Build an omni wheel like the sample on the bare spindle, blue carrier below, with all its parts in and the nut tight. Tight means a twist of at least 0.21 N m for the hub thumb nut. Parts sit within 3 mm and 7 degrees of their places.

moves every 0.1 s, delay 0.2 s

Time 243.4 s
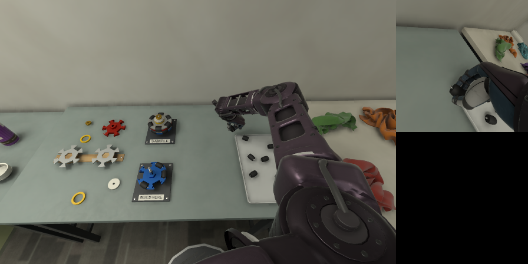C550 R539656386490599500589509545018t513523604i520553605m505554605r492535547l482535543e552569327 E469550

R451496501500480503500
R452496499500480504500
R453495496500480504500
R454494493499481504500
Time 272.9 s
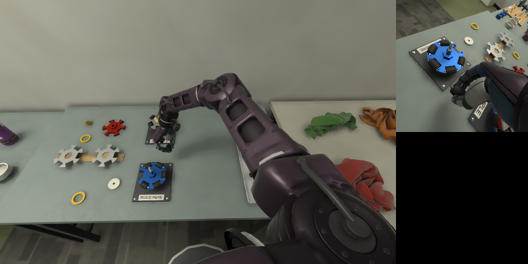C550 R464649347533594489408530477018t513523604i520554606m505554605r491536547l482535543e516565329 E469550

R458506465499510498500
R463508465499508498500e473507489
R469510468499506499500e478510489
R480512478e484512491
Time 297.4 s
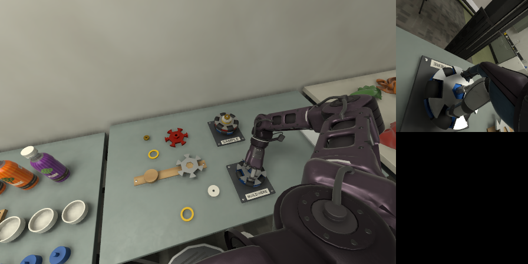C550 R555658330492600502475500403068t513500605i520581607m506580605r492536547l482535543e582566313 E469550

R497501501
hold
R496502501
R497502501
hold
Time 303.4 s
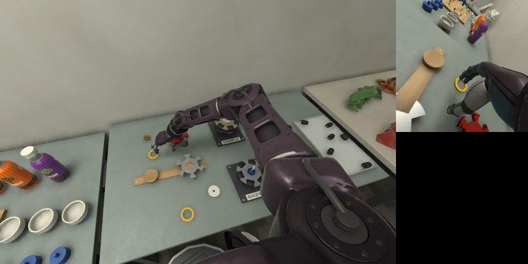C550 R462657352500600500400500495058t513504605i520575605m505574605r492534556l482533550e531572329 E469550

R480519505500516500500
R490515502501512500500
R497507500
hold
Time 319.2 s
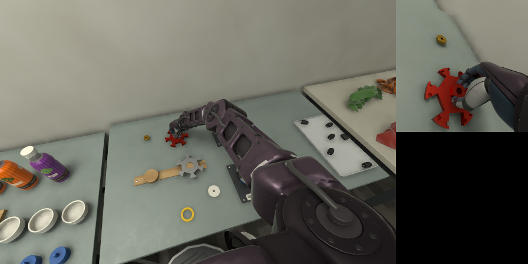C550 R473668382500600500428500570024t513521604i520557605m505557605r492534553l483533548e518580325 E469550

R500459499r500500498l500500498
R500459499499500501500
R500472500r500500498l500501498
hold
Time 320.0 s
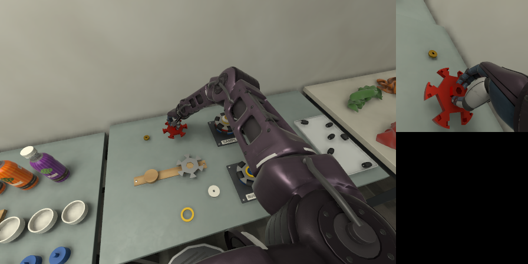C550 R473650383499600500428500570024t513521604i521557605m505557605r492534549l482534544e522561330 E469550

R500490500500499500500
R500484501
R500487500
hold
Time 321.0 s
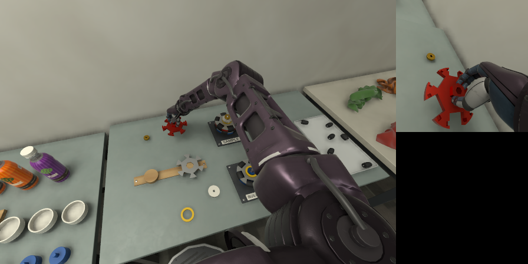C550 R473646383499600499428500569024t513521604i521557605m505557605r492535548l482535543e523558331 E469550

Ri497485495r500501499 B490481506
B486474508
B482468510
B479462512
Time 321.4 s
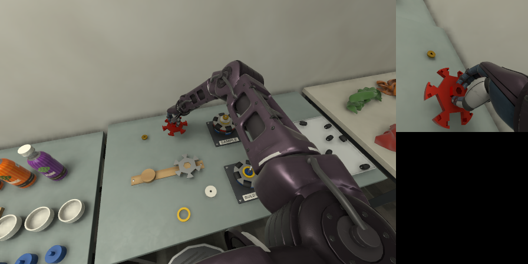C550 R473646383500600499428500569024t513521604i520557605m505557605r492535547l482535543e523558331 E469550

B476457514
B473451516
B471447517
B470443518
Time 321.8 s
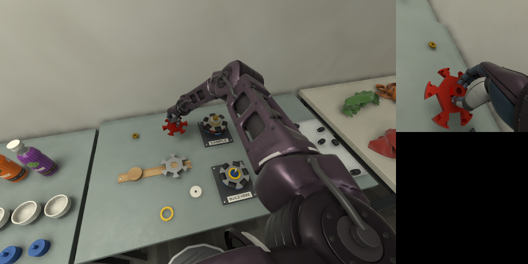C550 R473646383499600499428500569024t513521604i519557605m505557605r492536547l482535543e524558331 E469550

B468441518
B467438520
B466437520
B466437520
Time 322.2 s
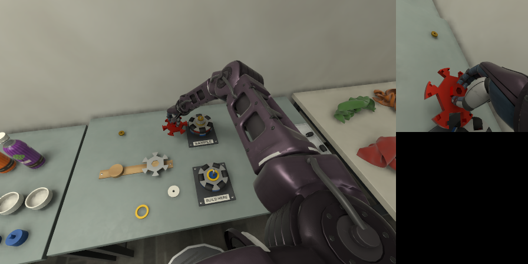C550 R473646383499600499428500569024t513521604i519557605m505557605r492536547l482535543e524558331 E469550

B466438519
Rt499525490i498481494m500492497r500501500 B468440519
Rt500518492i498483495m500495498 B469442518
R501501499t500508497i499492498m500495499l500500499 B471446517
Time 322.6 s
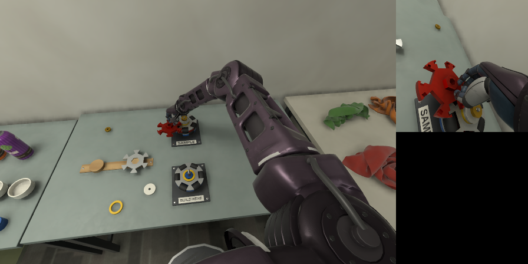C550 R473646384499600500428500569000t515540598i519550603m504544600r492536547l482535543e521558331 E469550

Rt498487508i501503503m501503505r500498508l501498507 B472448516
Rt498489507i501502502m501504505 B475455515
R498499499t498492506i501499502m501502504 B478460513
Rt499500502i501496500m500497501l500500502 B481466511
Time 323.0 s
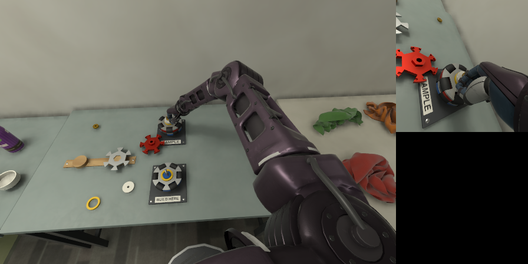C550 R472646383499600499428500569000t514539601i519549605m505544603r492535551l482533546e520558331 E469550

Rt500504500i500495500 B485472509
Ri500494500m500497500 B488479507
Rt500504499i499497500m500498499 B493487504
Rt501516494i498493497m499492496r500500499l500500499 B497494502
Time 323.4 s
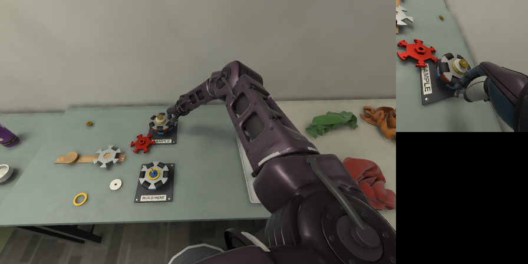C550 R472646383499600499428500569000t513535605i520546605m505543605r492534555l482533550e521558331 E469550

Rt502522490i497490495m499489494r500500497l500500498
Rt502519492i498493496m499491495
Ri499494497l501500498
Rt504519492i499494496m502492496r500500498l501500498
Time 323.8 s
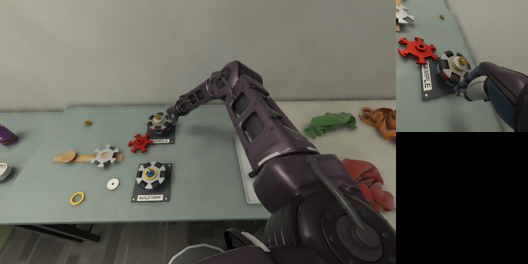C550 R472646383499600499428500569000t511538604i519541605m503540604r492534553l482533549e523558331 E469550

Rt503515494i499495497m501494497r500500498
Rt502511496i499496498m500495498
Rt501515493i498492496m499493496r500501499l500501499
Rt501515493
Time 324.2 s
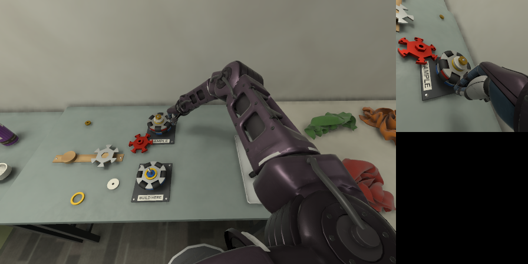C550 R473646383499600499428500569000t514540604i520544606m506541605r492534551l483533546e523558331 E469550

Rr499501499l500501499
Rt502517491i497491496m499491495
R500495499t502518491i497490496r500500499l500501499
R500485501t502518490i497490495m499491494
R500485501500499500500t502519490i497489495m499490494r500501499l500500499
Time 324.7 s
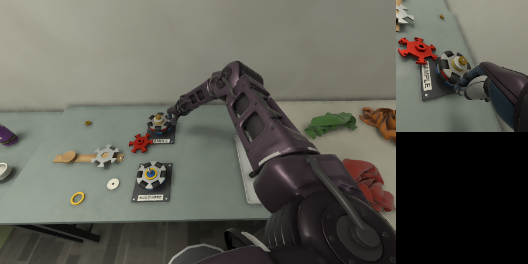C550 R473646383499600499428500569000t513541603i520543605m505541605r491535550l482534545e523558331 E469550

Rl500500499
Rt502519490r500501499
R499499499t501516492i496492496m498492495r500500499
Rt500514493i496493497
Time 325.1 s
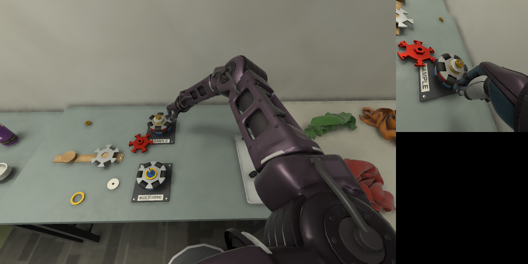C550 R473642384499600499427500568000t514542603i522543605m506540605r492536549l482535544e525556331 E469550

Rm498493496r500499500
Ri496491496m498492495
R500498498t501515492
Rt501516492i496489496m498491495
Rm498492495
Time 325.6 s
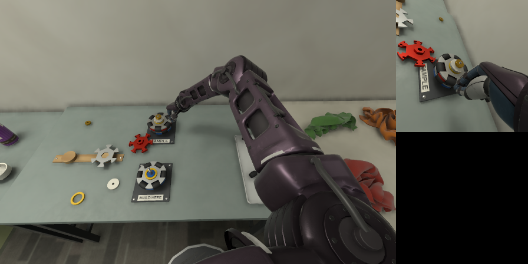C550 R473642384499600499427500568000t514542603i521545606m507541605r492535548l482535544e525555331 E469550

Ri497489495m498491495
Rt500513494i498490496m498493496
Rr500500501l500500501
Rt501506497i499496498m501499498
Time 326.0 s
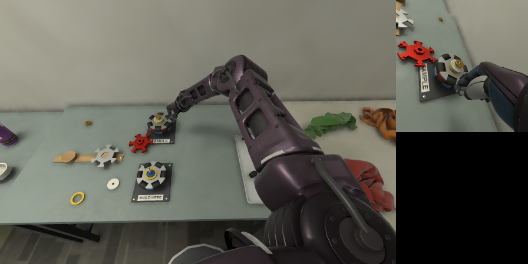C550 R473642384499600499427500568000t513542603i519544606m504540604r492535548l482535544e525555331 E469550

R499499498t500489501i501511501m501513501r500499503
Rt499472502i501521500m501527502l501498503
Rt500473503i500520500m500523502l500499503
Rt499476501i499515499m500519500r500500502
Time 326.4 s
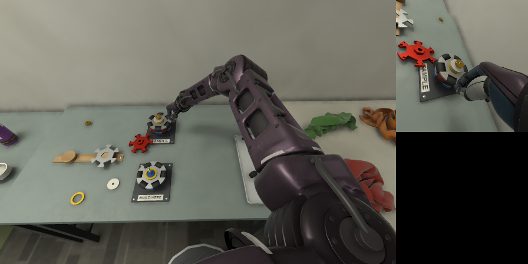C550 R473642384499600499427500568000t514540603i520549606m505544604r492534550l482534545e525555331 E469550

Ri499507499m500508499l500500501
Rr500500502l500500501
Rl500500501
Rr500500502l500500501
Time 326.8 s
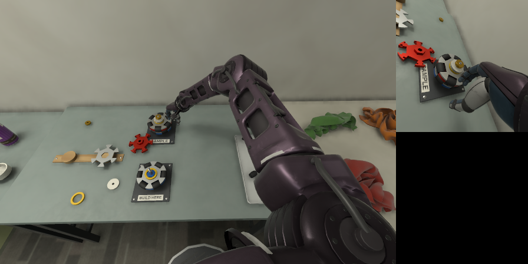C550 R473642384499600499427500568044t513512605i520568605m505568605r492534553l482533548e525555331 E469550

R500497499l500500501
R500491499r500500502l501500501e502494500
R500483498e502486500
R500477498e501480500
R499476498e500478500
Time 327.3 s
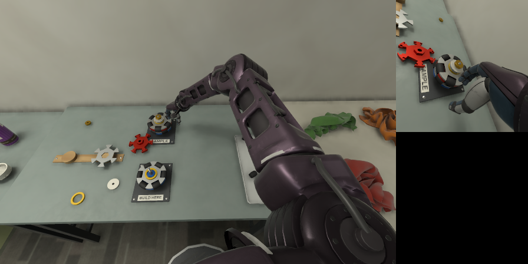C550 R473641384499600499427500568046t513510605i520568605m505569605r492534555l482533549e525555331 E469550

R499478498e500481500
R499484498e501486500
Re501494500
hold
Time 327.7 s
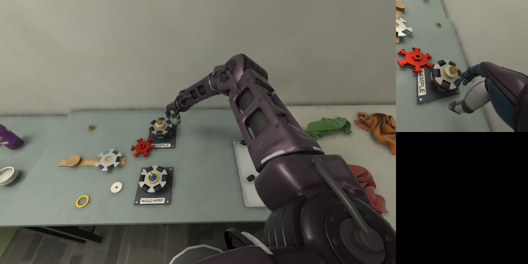C550 R472641384499600499427500568046t513510605i520568605m505569605r492534556l482533550e525555331 E469550

R500499499
Re501502500
hold
R499499498500500501500
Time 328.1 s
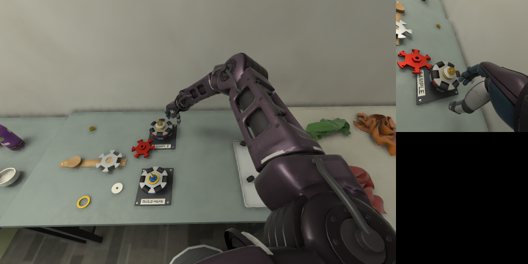C550 R473641384499600499427500568046t513510605i520568605m505569605r492534556l482533550e525554331 E469550

R494498498500500502500
R483495498502499505500
R467491497505498511500
R452486496508498516500
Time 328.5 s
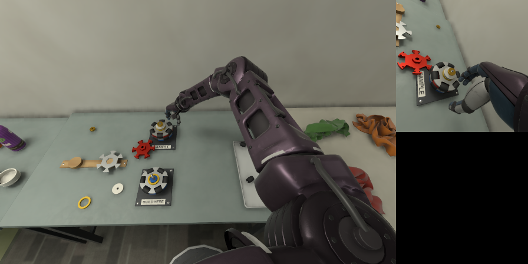C550 R472642384498600499427499568046t513510605i520568605m505569605r492534556l482533550e525556331 E469550

R441480496511500520500e485511497
R435475497513503522500e481514495
R438471499514509523500e480517494
R444470499514515522500e480520492
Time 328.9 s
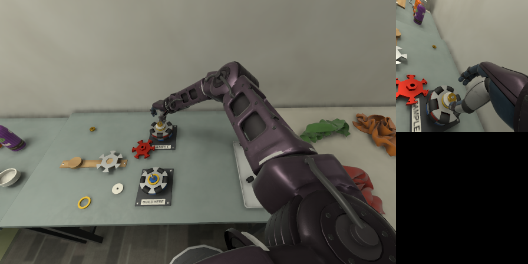C550 R452636383476597509428477566046t513510605i520568605m505569605r492534556l482533550e520559330 E469550

R457475500512522518500e478523490
R472483501508529511500e475525488
R487488502503529501500e479519488
R499489503498524491500e483510491
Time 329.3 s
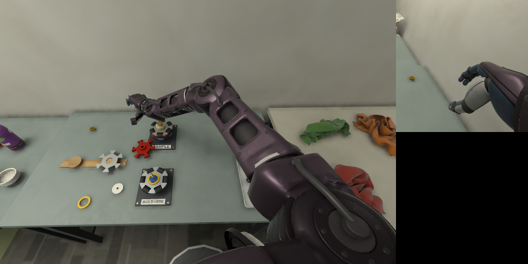C550 R427623385454581537459444572046t513510605i520568605m505569605r492534556l482533550e508569326 E469550

R505488502494517486500e488503494
R506491497490511483500e488500495
R505496491486506482500e488499495
R504498485484501482500e489498496
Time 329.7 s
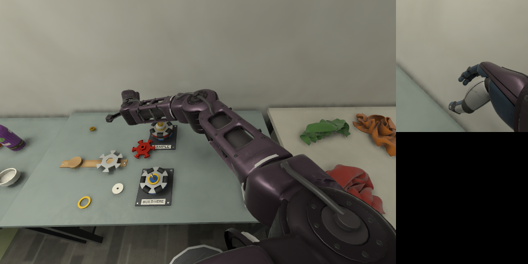C550 R427620386475586545477449583046t513510605i520568605m505569605r492534556l482533550e504572323 E469550

R502497482483496484500e492498497
R500495482483493487500e493496497
R499494483484490490500e494496498
R498493484486489492500e496495498
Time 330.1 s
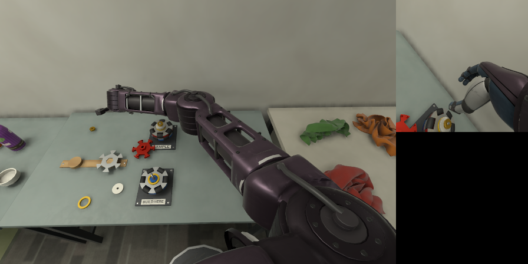C550 R430619381500597525470476592046t513510605i520568605m505569605r492534556l482533550e500571322 E469550

R497493485489489494500e497497498
R498494487492491496500
R498495490494494498500
R499497495497497499500
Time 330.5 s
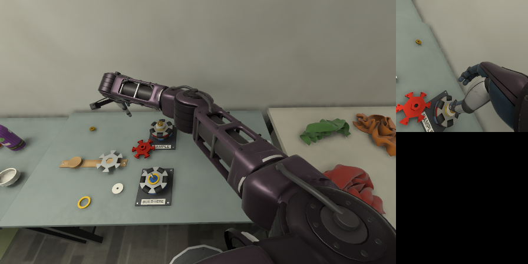C550 R429616374509599506454499589046t513510605i520568605m505569605r492534556l482533550e498569321 E469550

hold
hold
R500499499500500500500
R500501498
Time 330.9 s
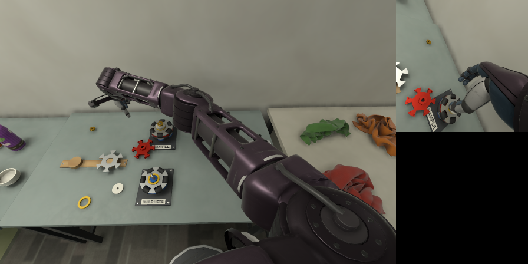C550 R429615371511599500449505586046t513510605i520568605m505569605r492534556l482533550e497569321 E469550

R500505498e500507500
R500510499e500513500
R500515499e500517500
R499519499e500520500
R499524498e499523499
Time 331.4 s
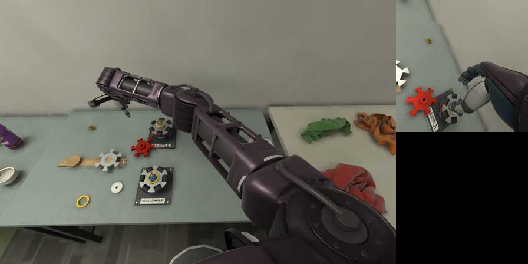C550 R429615372511599500449505586046t513510605i520568605m505569605r492534556l482533550e497568321 E469550

R500528498e499526499
R500526499e500525499
R500523499e500523500
R499522498e500523500
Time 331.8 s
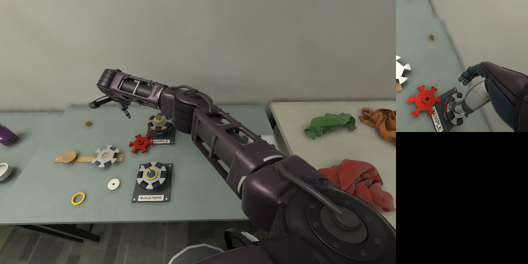C550 R429617371511599500449506586046t513510605i520568605m505569605r492534556l482533550e497568321 E469550

R500523498e500524500
R500522499e500523500
R500521499e500522500
R499522499e499523500
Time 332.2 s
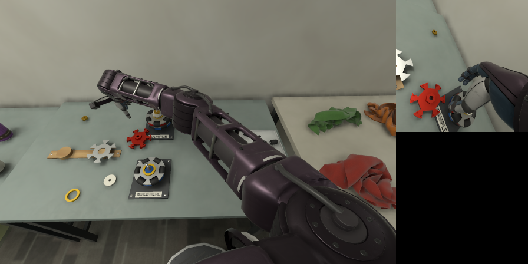C550 R429617371511599500449505586046t513510605i520568605m505569605r492534556l482533550e497568321 E469550

R499522498e500523500
R500523498e500524500
R500522499e500523500
R500523499e500523500
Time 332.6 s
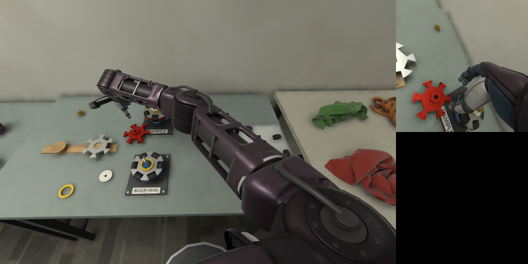C550 R429617371511599500449505586046t513510605i520568605m505569605r492534556l482533550e497568321 E469550

R500522499e500523500
R500522499e500523500
R500521499e500523500
R499522498e500523500
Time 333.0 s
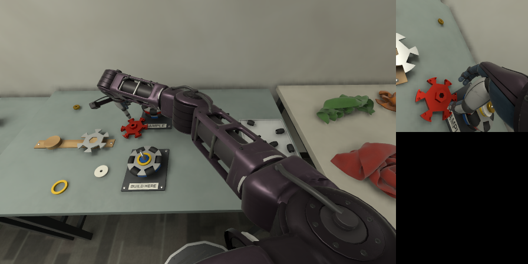C550 R429617371511599500449505586046t513510605i520568605m505569605r492534556l482533550e497568321 E469550

R500522498e500523500
R500519499e500521500
R500513499e500517501
R499507499e500510500
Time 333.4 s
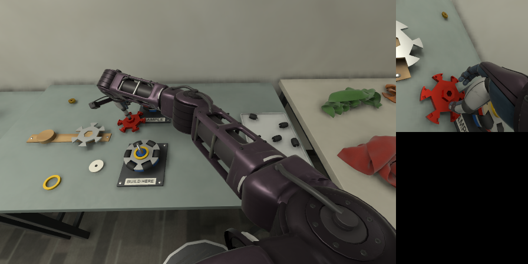C550 R429617371511599500449505586046t513510605i520568605m505569605r492534556l482533550e497568321 E469550

R500502499
hold
hold
hold
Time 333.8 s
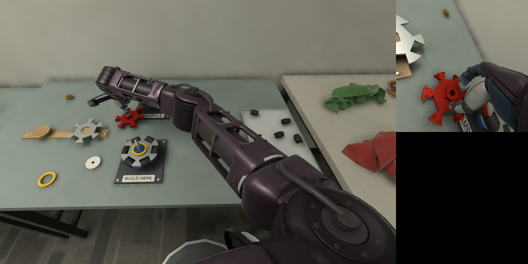C550 R429615372511599500449505586046t513510605i520568605m505569605r492534556l482533550e497568321 E469550

R499508499
R499515500
R499516500
R499511499500499500500
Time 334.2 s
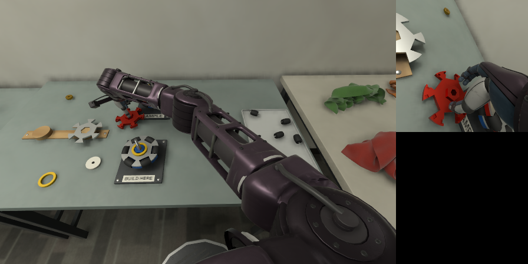C550 R429617372511599500449506586046t513510605i520568605m505569605r492534556l482533550e497569321 E469550

R500507499
R500504499
hold
hold
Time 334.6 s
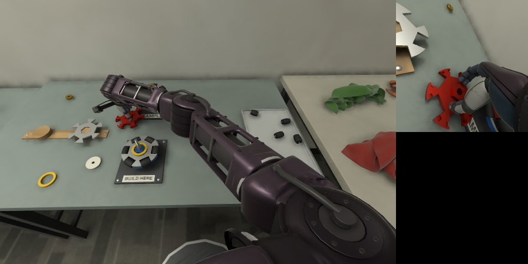C550 R429622372511599500448506585046t513510605i520568605m505569605r492534556l482533550e496571320 E469550

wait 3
R500501499
hold
Rm500500501
hold
hold
Rt500505500i500495500m500495500
hold
Ri500495500m500495500
Rt500505500i500495500m500495500
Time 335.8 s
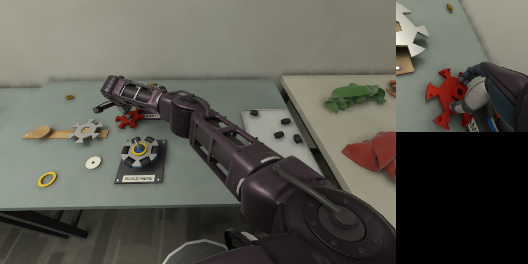C550 R429622372511599501448505586043t513512605i520566605m505567605r492534556l482533550e496572320 E469550

Ri500495500m500495500
Rt500505500i500495500m500495500
Rt500505500i500495500m500495500
Rt500505500i500495500m500495500
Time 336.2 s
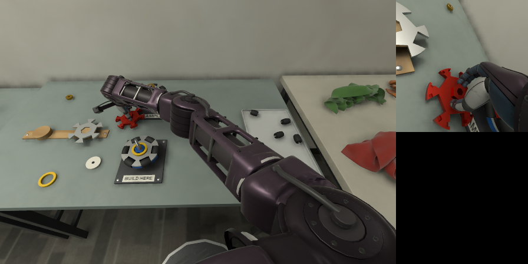C550 R429622372511599500448505586033t513515605i520560605m505561605r492534556l482533550e496572320 E469550

Rt500506500i500495500m500495500
Rt500502500i500499500m500499500
R501501499t501513497i499494498m500495498r500500499
Rt502524492i498489496m499490495r500500497l500500498
Rt503530488i498485495m499486494
hold
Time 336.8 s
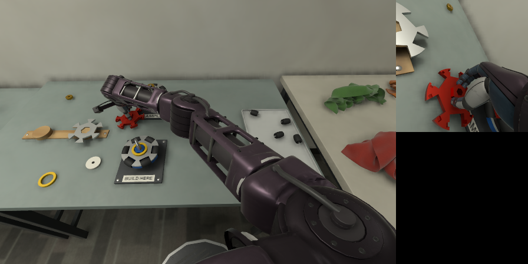C550 R429622372511599500448506585025t513520605i520557605m505557605r492534555l482533549e496572320 E469550

Rt503530488i499484495m500485494r500500498l500500498
R500500499t503529489r500500498
Rr500500498l501500498
hold
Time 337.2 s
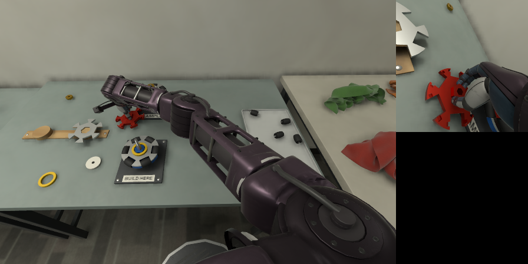C550 R429622372511599500448506586024t513521604i520557605m506557605r492534552l482533547e496572320 E469550

R500499498r500500498l500501498
R500496498
R499492497
R497487495r500501498l500501498
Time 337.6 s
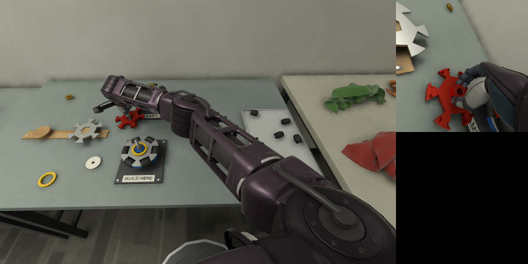C550 R429622372511599500449506586024t513520604i521556605m507557605r492534550l482534545e496572320 E469550

R495485492
R493485491
R493488492
R496493494r499501499
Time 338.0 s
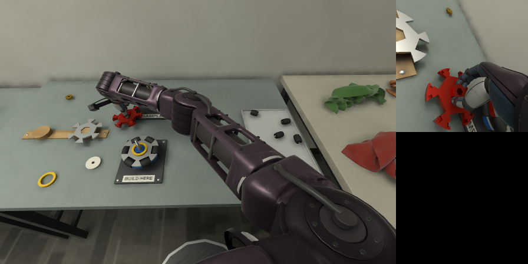C550 R428617370511599500449506586024t513520604i521556605m507557605r492535548l482535543e496570320 E469550

R498496497
hold
hold
hold
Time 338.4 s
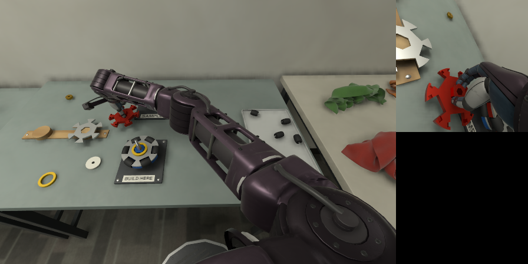C550 R426615368511599500449506586024t513520604i521556605m507557605r491535547l482535543e496569320 E469550

R500497499
R500493499e501494500
R500487499e501487500
R500481498t504530488i497485495m498485494r500501500e500482500
R500477498e500479500
R500475498e500479500
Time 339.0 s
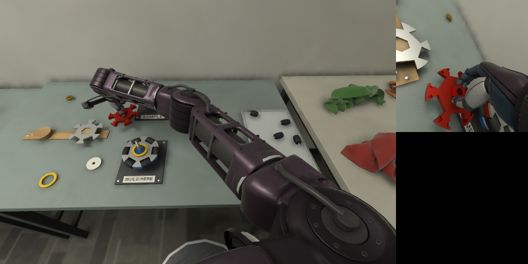C550 R426614368511599500448506586024t513520604i521556605m507557605r491535547l482535543e496568320 E469550

R500477499e500479500
R500480499e500481500
R500482499e500483500
R500483498e500485500
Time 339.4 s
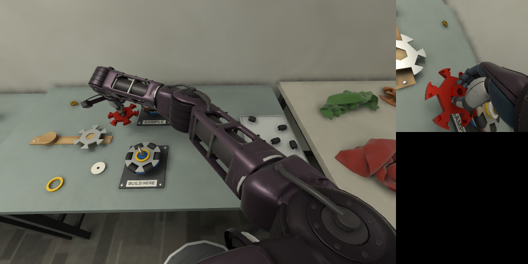C550 R426613368511599500448506585024t513520604i520557605m505557605r491536547l482535543e496568320 E469550

R500484498e500485499
R500482499e500482499
R500482499e499482499
R500480498e500481499
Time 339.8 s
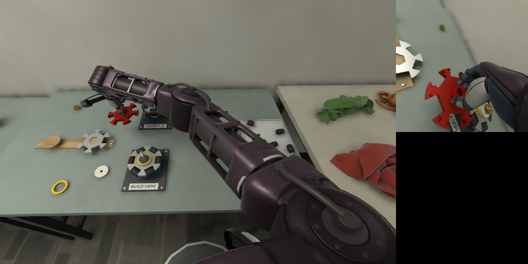C550 R426613368511599500449506586024t513520604i520557605m505557605r491536547l482535543e496568320 E469550

R500477498e500478500
R500477499e500478500
R500479499e499480500
R499481498e499482499
